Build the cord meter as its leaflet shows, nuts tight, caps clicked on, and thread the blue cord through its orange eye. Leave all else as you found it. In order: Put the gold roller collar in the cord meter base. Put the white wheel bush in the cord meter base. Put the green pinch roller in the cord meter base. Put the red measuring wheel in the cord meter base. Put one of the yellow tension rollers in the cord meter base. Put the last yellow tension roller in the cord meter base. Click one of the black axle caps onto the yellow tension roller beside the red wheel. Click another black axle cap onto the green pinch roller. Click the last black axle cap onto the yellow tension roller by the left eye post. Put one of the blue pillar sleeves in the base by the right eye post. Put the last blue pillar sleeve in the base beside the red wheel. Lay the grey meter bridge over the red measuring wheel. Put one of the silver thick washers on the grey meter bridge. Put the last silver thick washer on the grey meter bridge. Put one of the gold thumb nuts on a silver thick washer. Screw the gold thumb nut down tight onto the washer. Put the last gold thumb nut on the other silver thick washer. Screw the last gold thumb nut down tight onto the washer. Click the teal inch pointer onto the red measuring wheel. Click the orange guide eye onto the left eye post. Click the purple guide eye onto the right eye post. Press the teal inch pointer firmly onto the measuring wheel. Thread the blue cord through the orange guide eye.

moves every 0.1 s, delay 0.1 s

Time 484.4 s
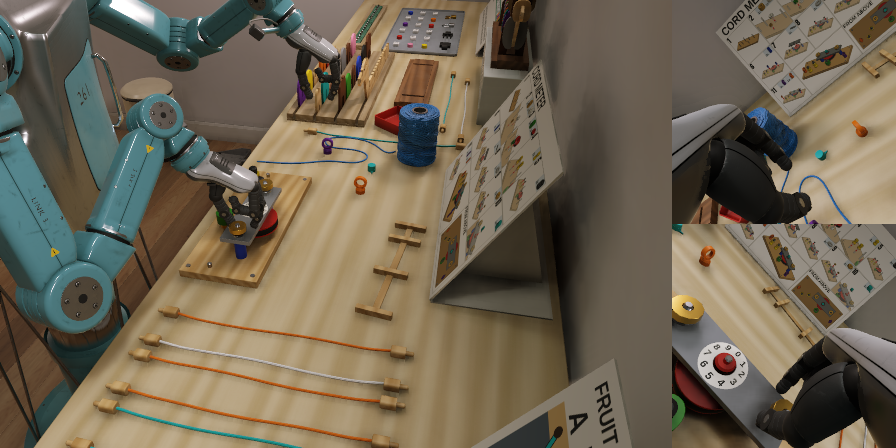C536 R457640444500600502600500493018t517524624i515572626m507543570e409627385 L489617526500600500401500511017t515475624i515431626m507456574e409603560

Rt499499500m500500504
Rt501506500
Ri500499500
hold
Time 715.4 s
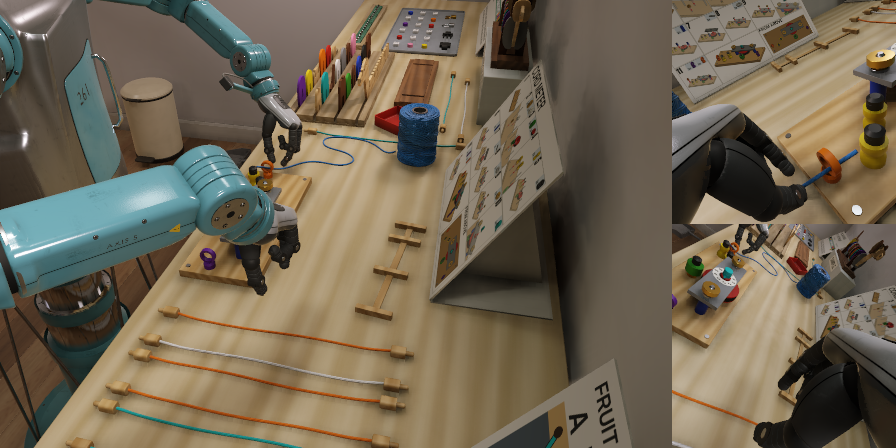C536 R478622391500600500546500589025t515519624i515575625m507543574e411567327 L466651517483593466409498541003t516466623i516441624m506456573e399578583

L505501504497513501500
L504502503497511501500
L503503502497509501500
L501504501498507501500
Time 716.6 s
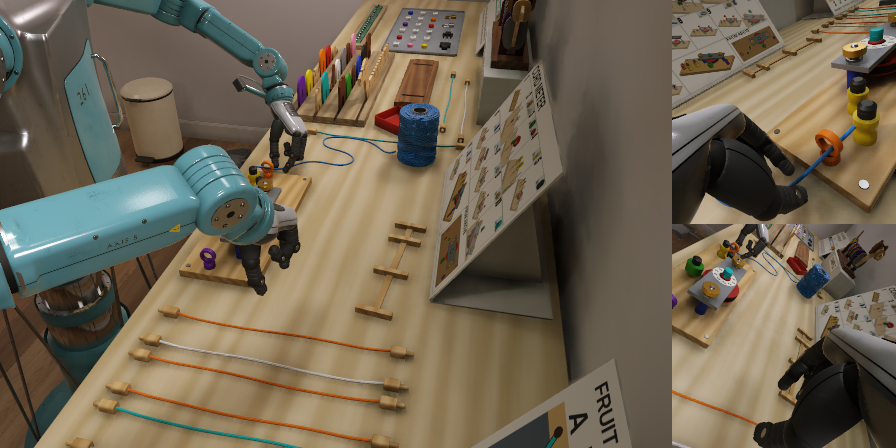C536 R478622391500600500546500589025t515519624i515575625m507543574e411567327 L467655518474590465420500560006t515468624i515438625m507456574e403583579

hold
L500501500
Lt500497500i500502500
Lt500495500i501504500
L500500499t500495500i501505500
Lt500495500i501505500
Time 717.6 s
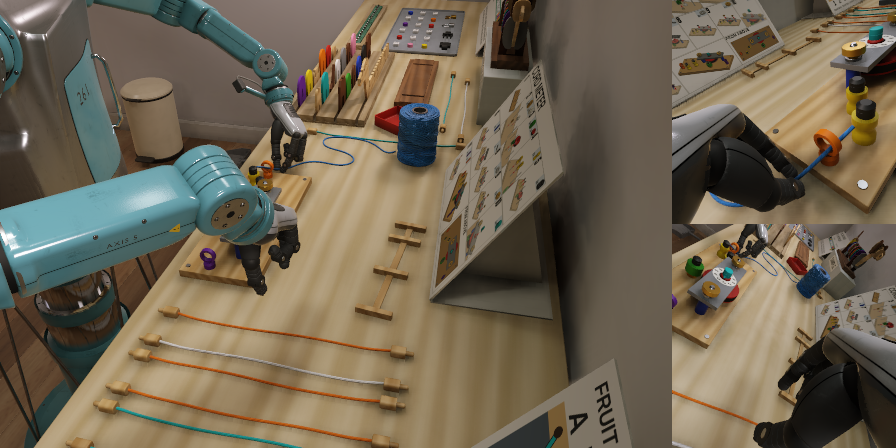C536 R478622391500600500546500589025t515519624i515575625m507543574e411567327 L467656518474590465420500560000t515462625i516444626m507456574e403583579

Lt500493499i501507498
Lt500493499i501505499
Lt500493498i501508498m500500499
Lt501489496i502512496m500500497
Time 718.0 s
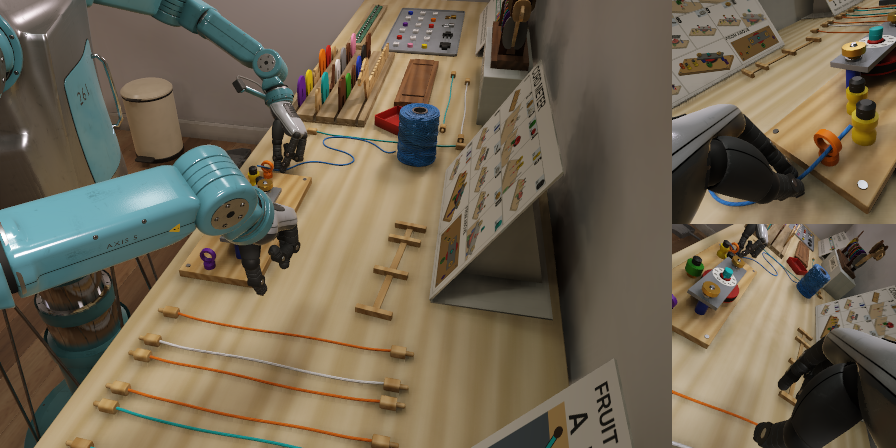C536 R478622391500600500546500589025t515519624i515575625m507543574e411567327 L467656518474590465420500560000t515460626i516445626m507456575e403583579

Li502513496
Lm500500497
Lt501487496m500500497
Lm500500497
Lm500500497
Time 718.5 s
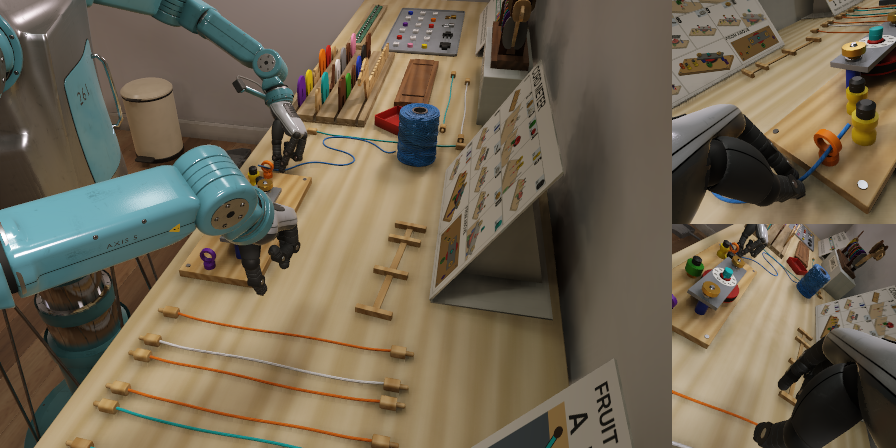C536 R478622391500600500546500589025t515519624i515575625m507543574e411567327 L467656518474590465420500560000t515462626i516447626m507456570e403583579

Lm500500497
Lm500500497
Lm500500497
L499499501500499500500m500500497
L499498501501496500500
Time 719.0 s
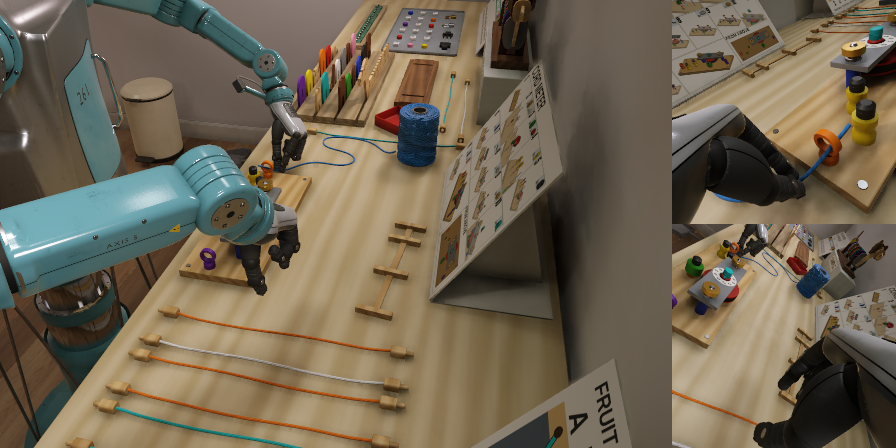C536 R478622391500600500546500589025t515519624i515575625m507543574e411567327 L467656518474590465420500560000t515462626i516447626m507456566e403583579

L498498502502493499500m500499498
L498498502502491499500
L498497502502490499500
L497496503503489498500
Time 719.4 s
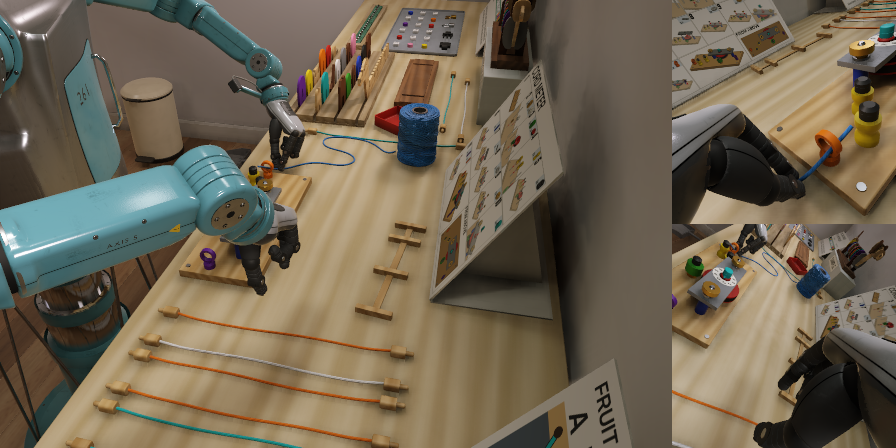C536 R478622391500600500546500589025t515519624i515575625m507543574e411567327 L466655518478591465415500553000t515462626i516447626m507455563e401581581

L497496502503488498500e496486507
L497496502502488499500
L497496501502488499500
L496496501503488499500
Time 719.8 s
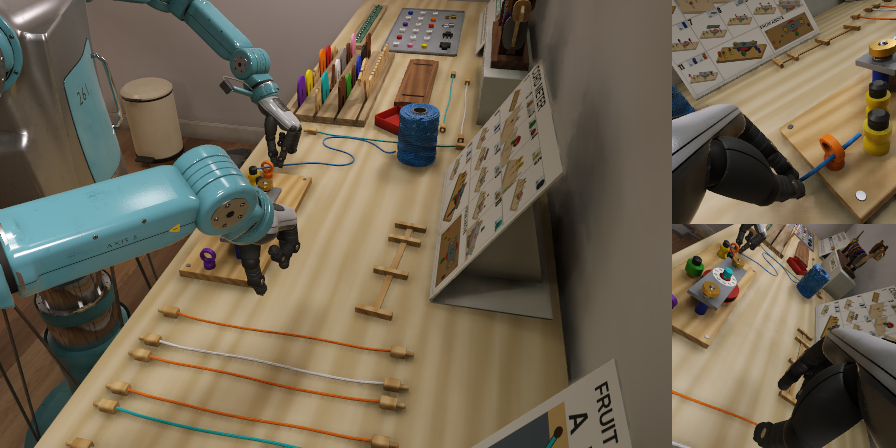C536 R478622391500600500546500589025t515519624i515575625m507543574e411567327 L466653519486593465407500538000t515462626i516447626m507455563e399576584

L497496501503488499500
L497497502503487499500
L498497502503487500500
L498496502503488500500
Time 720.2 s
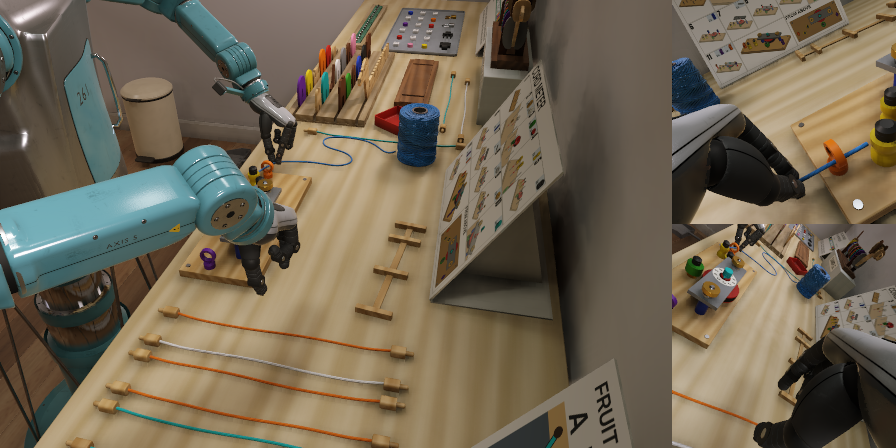C536 R478622391500600500546500589025t515519624i515575625m507543574e411567327 L464652520493594468402500520000t515461626i516447626m507455563e394578585

L498497501503489499500
L498498500503491499500
L499498500502493499500
L500498501501495500500
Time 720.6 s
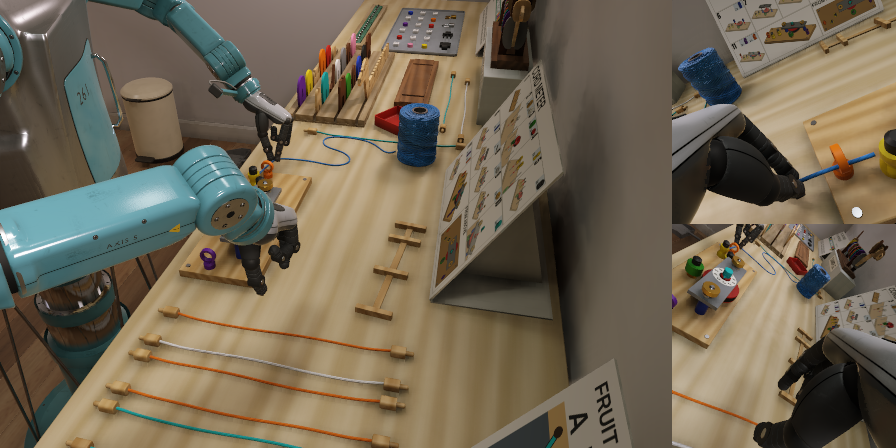C536 R478622391500600500546500589025t515519624i515575625m507543574e411567327 L464650520499596471400500504000t515461626i516447626m507455563e391581585

hold
hold
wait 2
L500500499501499500500
L500500499501497500500
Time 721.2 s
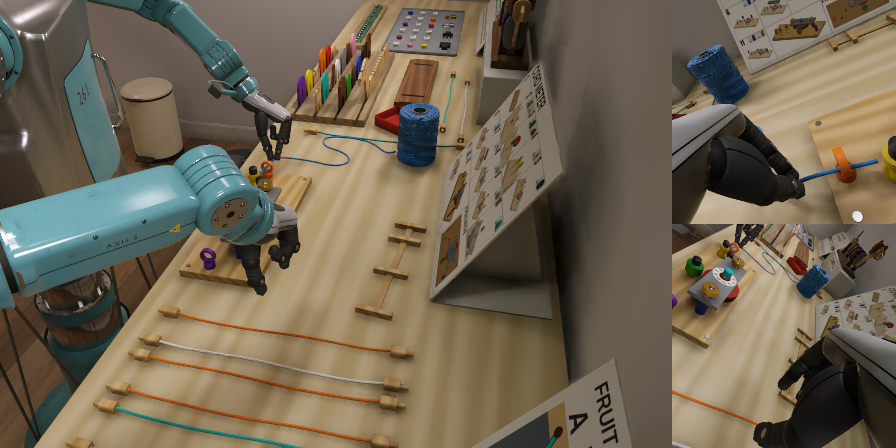C536 R478622391500600500546500589025t515519624i515575625m507543574e411567327 L464650521500596472400500500000t515461626i516447626m507455563e391582585

L500499498500497500500
L501499498500496500500
L501499498500495500500
L501499497500495500500
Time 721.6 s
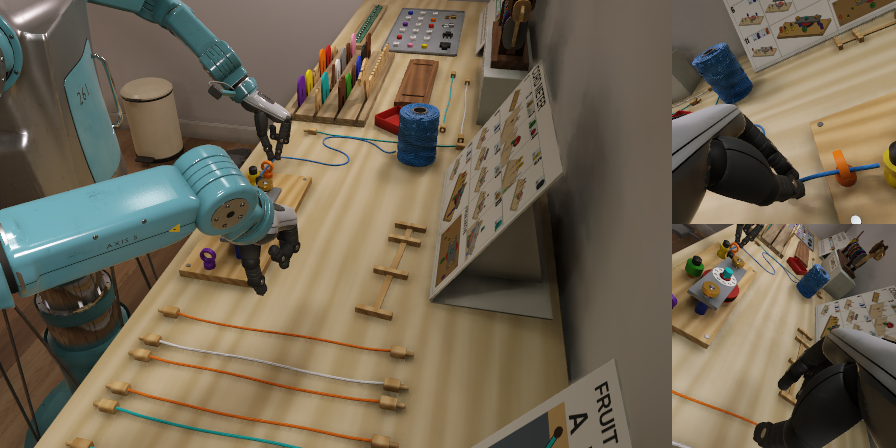C536 R478622391500600500546500589025t515519624i515575625m507543574e411567327 L464650520501596473400500495000t515461626i516447626m507455563e391583584

L501499498500496500500
L501500499500497500500
L501500499500498500500
hold
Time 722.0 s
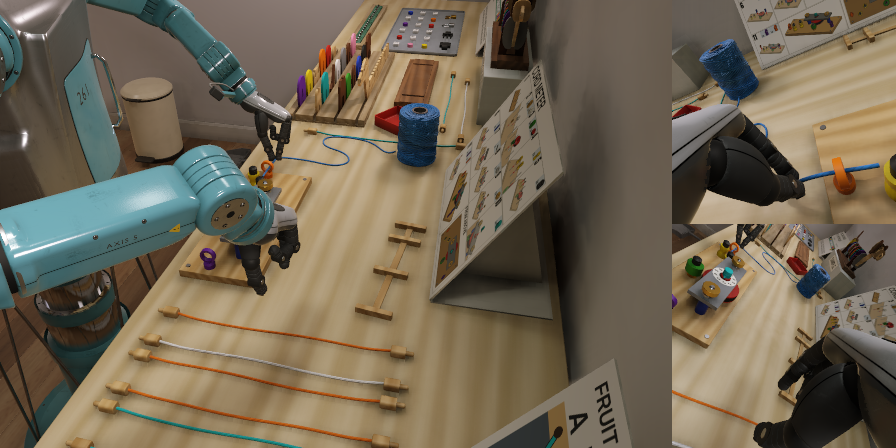C536 R478622391500600500546500589025t515519624i515575625m507543574e411567327 L464649519503596473401500489000t515461626i516448626m507455563e392585583

hold
hold
L499500499
L499500498
L499500496
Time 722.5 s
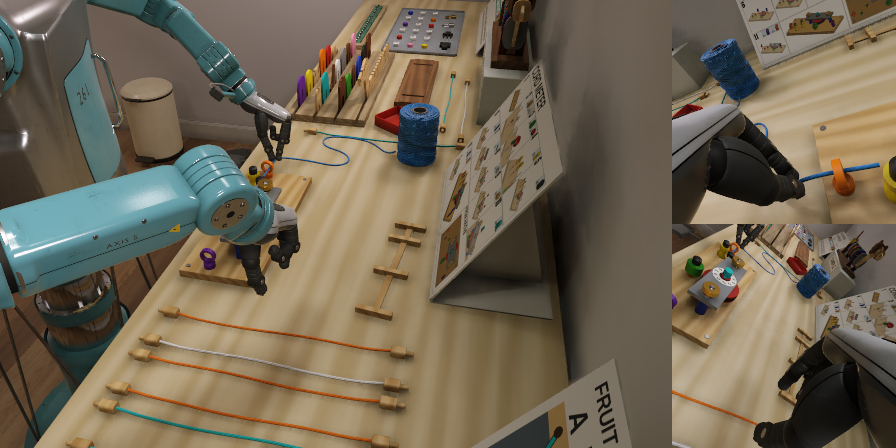C536 R478622391500600500546500589025t515519624i515575625m507543574e411567327 L464649519503596473401500488000t515461626i516448626m507455563e392585583

L499500495
L499500494
L499500494
L498500495
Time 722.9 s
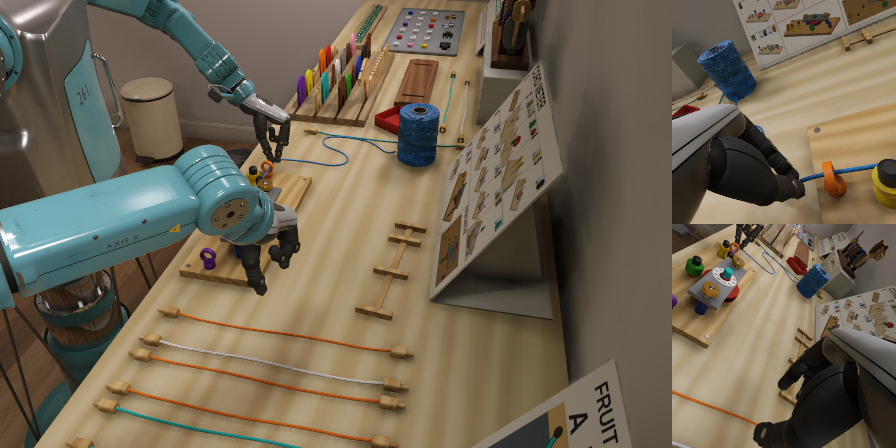C536 R478622391500600500546500589025t515519624i515575625m507543574e411567327 L464649517503596473401500488000t515461626i516448626m507455563e392586583

L498500495
L499500495
L499500495e504500498
L499500495e504500499
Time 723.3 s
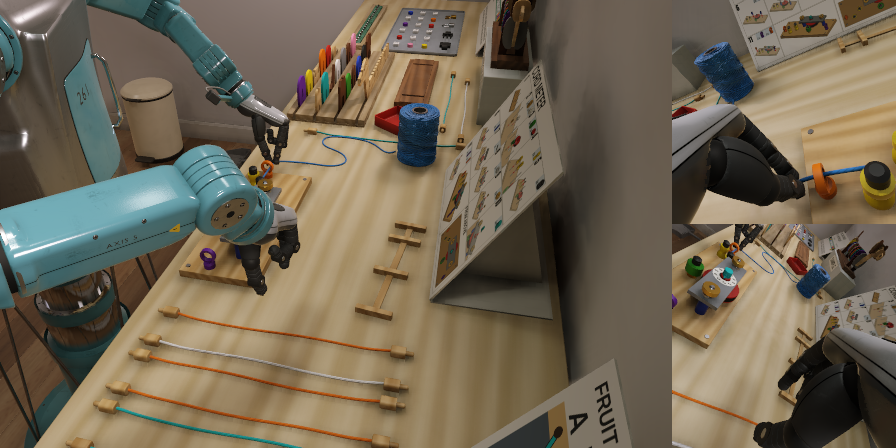C536 R478622391500600500546500589025t515519624i515575625m507543574e411567327 L463649515503596473401500488000t515461626i516448626m507455563e393587582

L499500496e502501499
Le501501499
L500499499
hold
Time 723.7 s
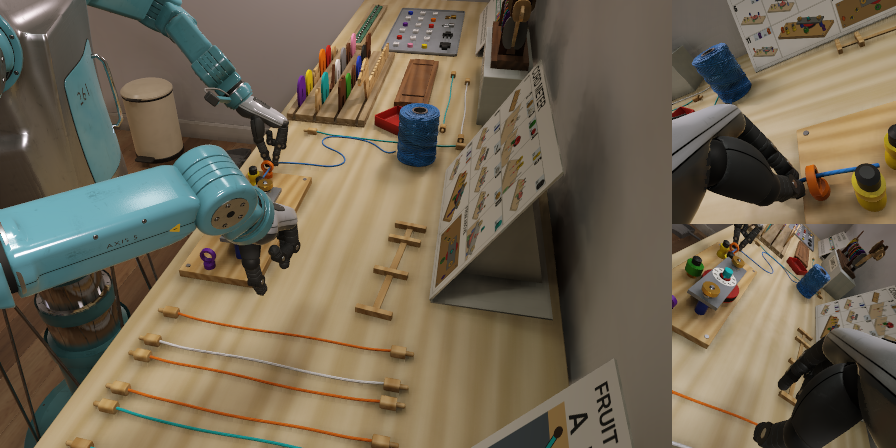C536 R478622391500600500546500589025t515519624i515575625m507543574e411567327 L463649513503596473401500488000t515461626i516448626m507455563e394587581

L500500500
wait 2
Lt501491497i501506498m500501503
Lt500499498i500499499m500502507
Lt500503499i499492501m500500508
Li499490501m500500506
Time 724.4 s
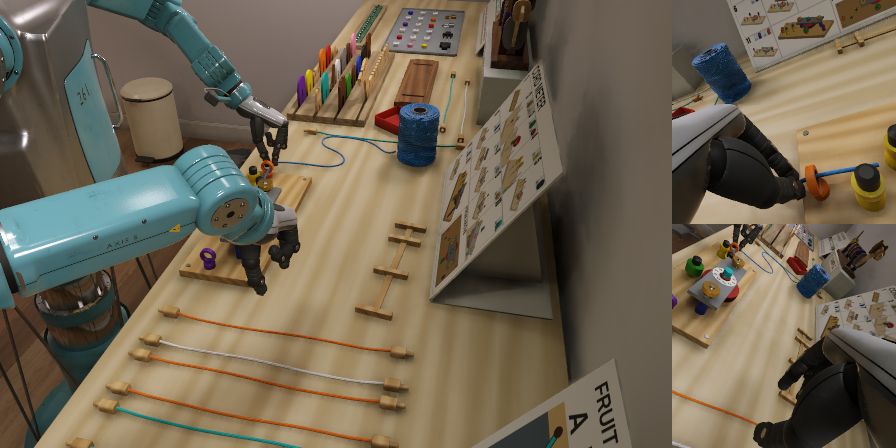C536 R478622391500600500546500589025t515519624i515575625m507543574e411567327 L463649513503596473401500488000t515463625i517448626m507457568e394587581

Lt500502499i498489500m500500505
Li499493500
Li500500498
hold
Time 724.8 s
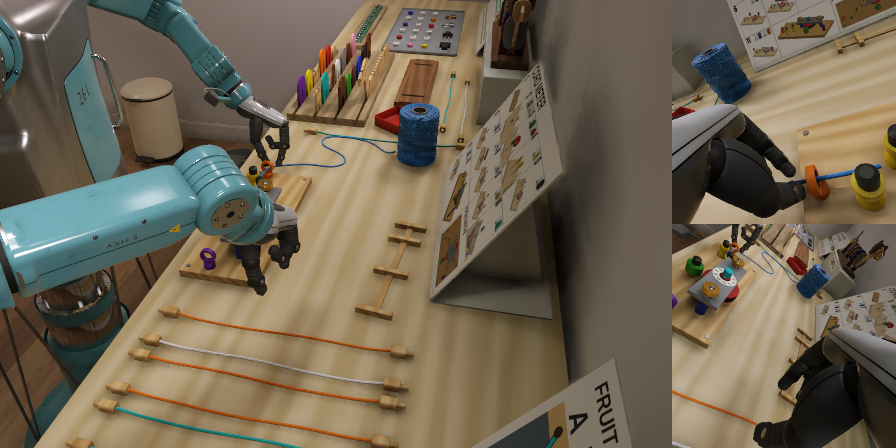C536 R478622391500600500546500589025t515519624i515575625m507543574e411567327 L463649513503596473401500488002t515465624i515439626m507457574e394587581

hold
Lt500502500i500499500
Li500498500
L501500501t500504500i499496500
hold
L500500502t500503500i499496500
L500500502t501503500i500496500
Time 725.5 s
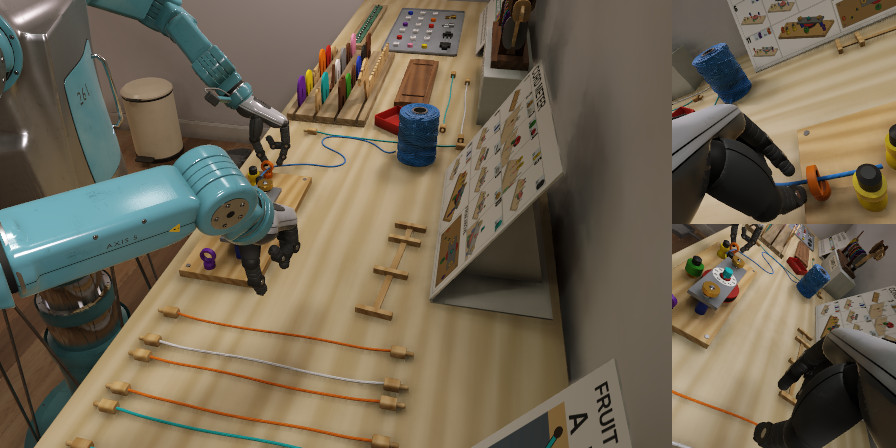C536 R478622391500600500546500589025t515519624i515575625m507543574e411567327 L463649513503596473401500488006t515468624i515438625m507456574e394587581

hold
Lt500502500
hold
hold
L500497501
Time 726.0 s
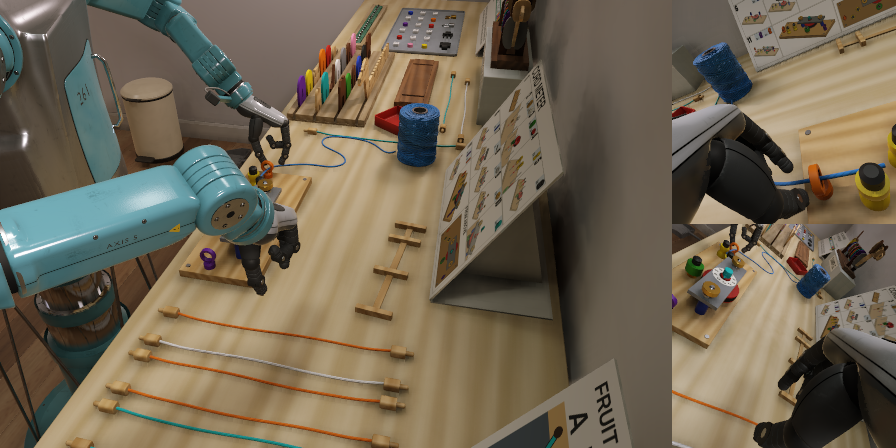C536 R478622391500600500546500589025t515519624i515575625m507543574e411567327 L463649514503596473401500488011t515472624i515435625m507456574e394587582

L501494502
L501490503
L501487503
L500484504
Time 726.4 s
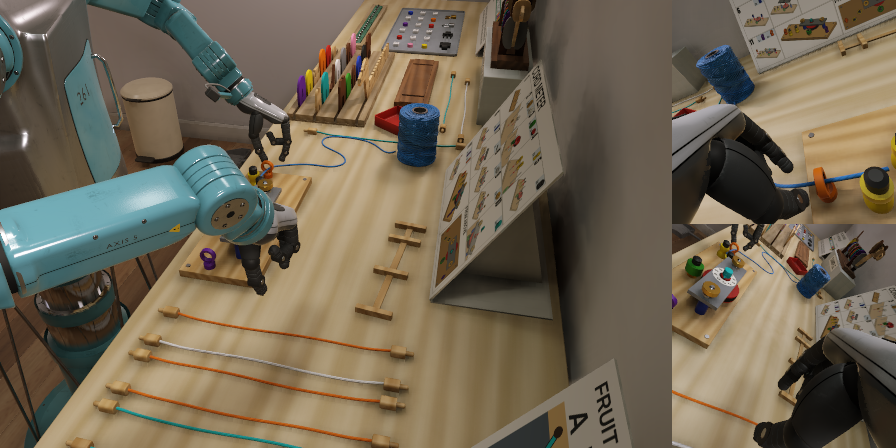C536 R478622391500600500546500589025t515519624i515575625m507543574e411567327 L464647515503596473401500488011t515472624i515435625m507456574e394586582

L500483505t500502500i500498500
L501483505
L501483505t500503500i500497500
L501483505501500500500t500503500i499497500
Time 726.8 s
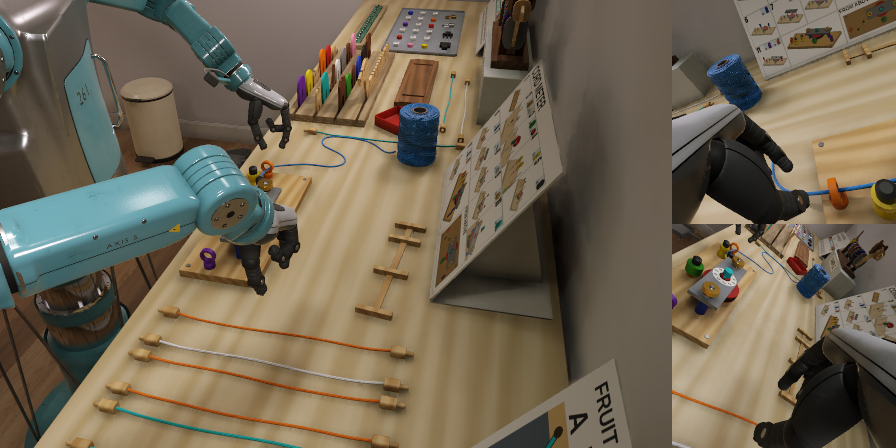C536 R478622391500600500546500589025t515519624i515575625m507543574e411567327 L464640517503596473401500488013t515473624i516433625m507456574e393582584

L500483505t500503500i499497500
L500483506501500500500t500506500i500494500
L500483506501500500500t500503500i500497500
L500484507502500500500t500507500i500493500
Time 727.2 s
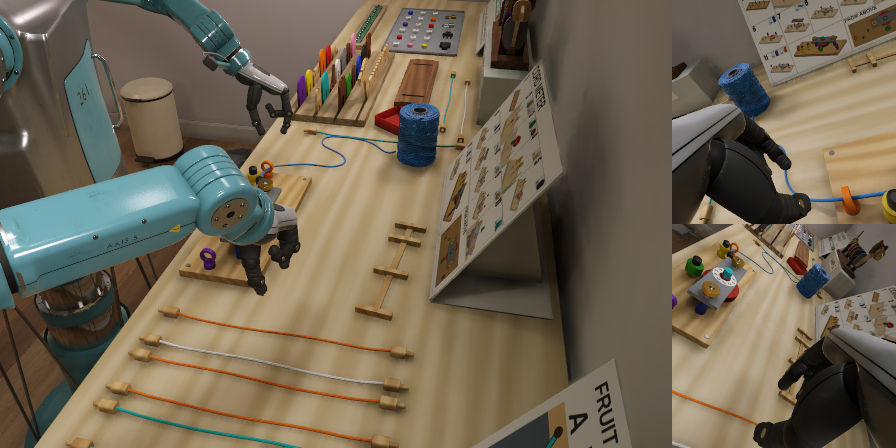C536 R478622391500600500546500589025t515519624i515575625m507543574e411567327 L464633519503596474401500488018t515476624i515430625m507456574e392578586

L500484507t500503500i500498500
L500484507502500501500t500508500i500493500e499487504
L500483506t500503500i500498500
L499483505501500500500t500507500i500493500
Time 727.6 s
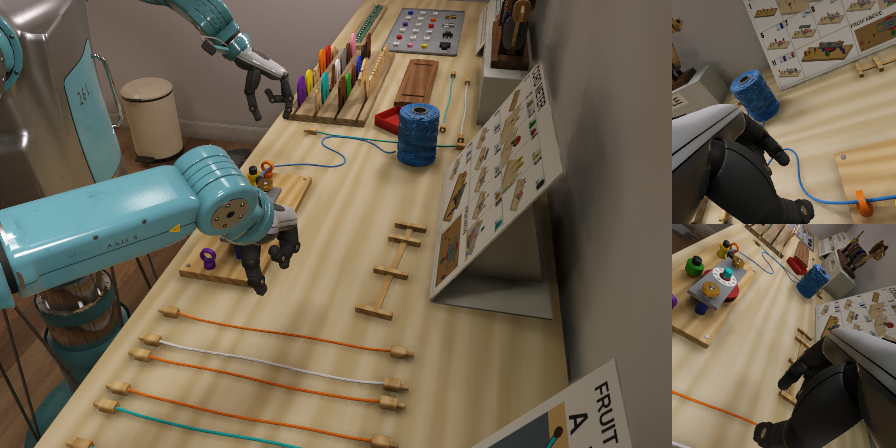C536 R478622391500600500546500589025t515519624i515575625m507543574e411567327 L464626522503597476401500488026t515482624i515424625m507456574e391574588

L499483506501499500500t500506500i500494500
L500483506502500500500
L500484506
L500486505501500500500
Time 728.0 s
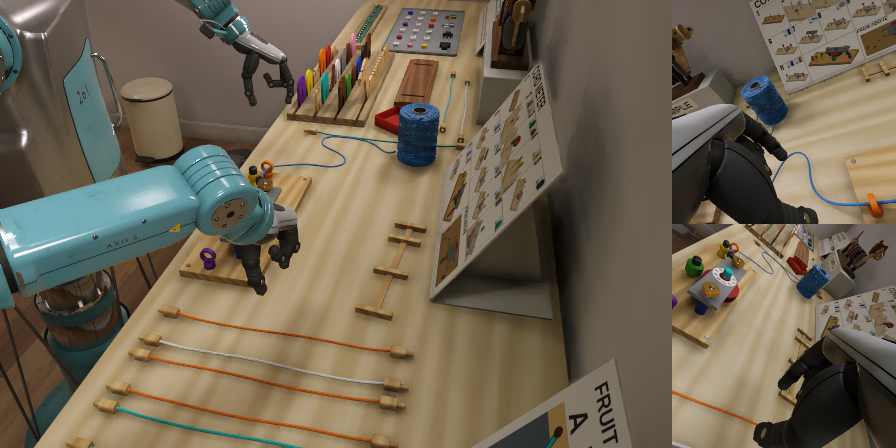C536 R478622391500600500546500589025t515519624i515575625m507543574e411567327 L463618525503598478401500488039t514490624i515416625m507456574e390570589

L499487505501500500500
L499491503501500501500
L500494502
L501497501
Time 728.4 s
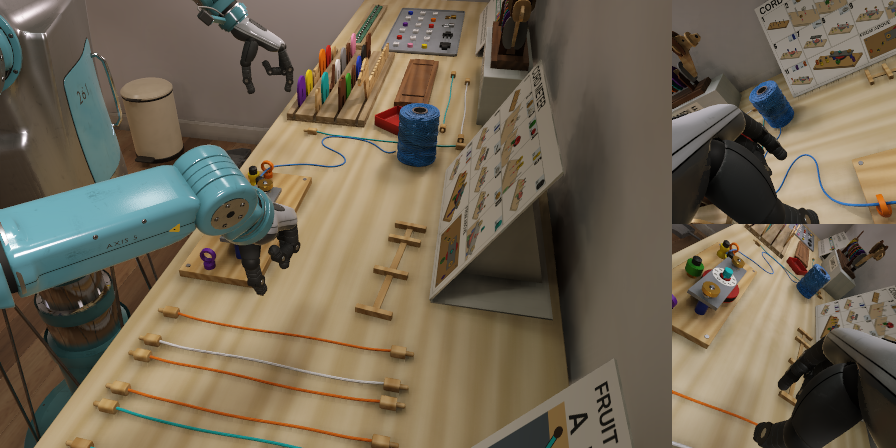C536 R478622391500600500546500589025t515519624i515575625m507543574e411567327 L463613527503598480401500488040t515491624i515416625m507456574e389567590

hold
hold
hold
hold
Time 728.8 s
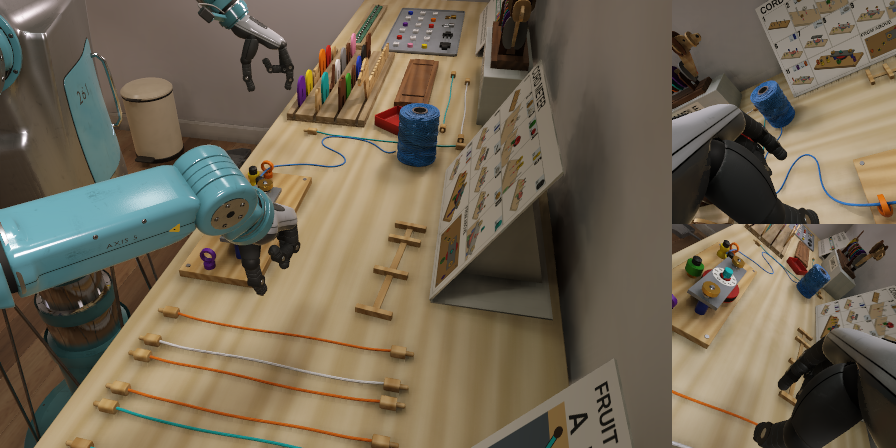C536 R478622391500600500546500589025t515519624i515575625m507543574e411567327 L463612527502598480401500488040t515491624i515416625m507456574e390567590

hold
hold
hold
hold
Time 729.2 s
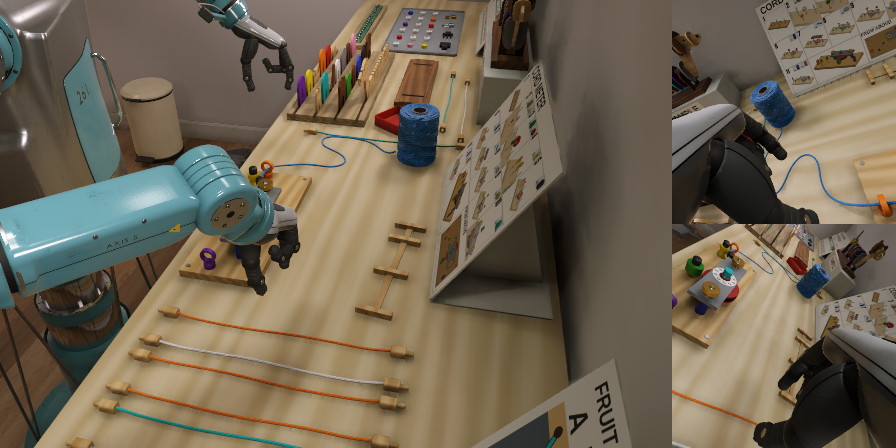C536 R478622391500600500546500589025t515519624i515575625m507543574e411567327 L463612527502598480401500488040t515491624i515416625m507456574e390567590

hold
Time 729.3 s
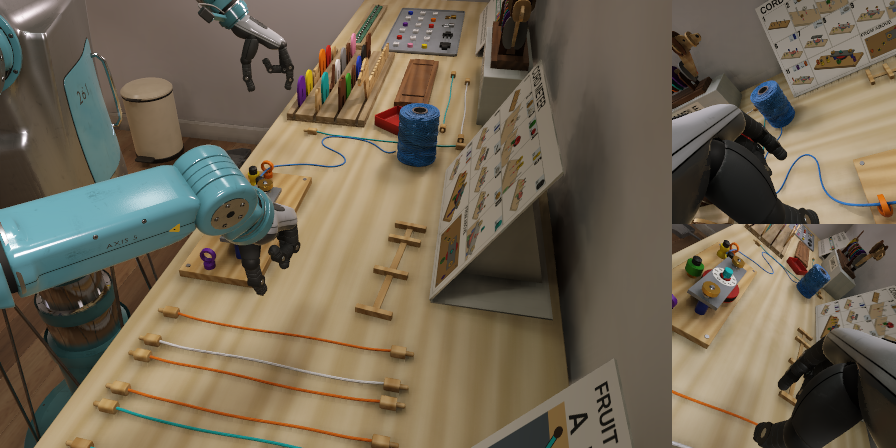C536 R478622391500600500546500589025t515519624i515575625m507543574e411567327 L463612527502598480401500488040t515491624i515416625m507456574e390567590

hold
hold
hold
hold
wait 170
done
